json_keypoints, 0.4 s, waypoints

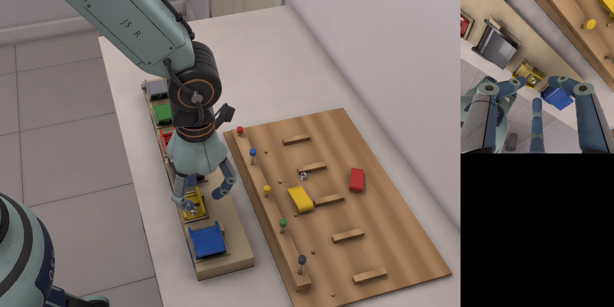R 351 -10 91, 0 1 -100, 25 -97 -1, 42, tips 0 -29 147, 25 14 147, -25 14 146. Base. Camera 273 -580 794, 16 67 -73, 97 -23 0
{"arm": {"points": [351.6, -10.7, 211.4, 343.2, 20.1, 91.6, 358.9, -39.9, 91.2], "thumb": [0.0, -29.2, 146.8], "index": [25.1, 14.4, 146.6], "middle": [-25.1, 14.4, 146.5]}, "base": [0.0, 0.0, 0.000]}

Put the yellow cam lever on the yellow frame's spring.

{"arm": {"points": [386.4, -14.3, 225.9, 361.5, 10.8, 107.1, 403.9, -34.5, 104.9], "thumb": [0.0, -29.6, 146.2], "index": [25.5, 14.5, 146.6], "middle": [-25.0, 14.3, 146.4]}, "base": [0.0, 0.1, 0.000]}
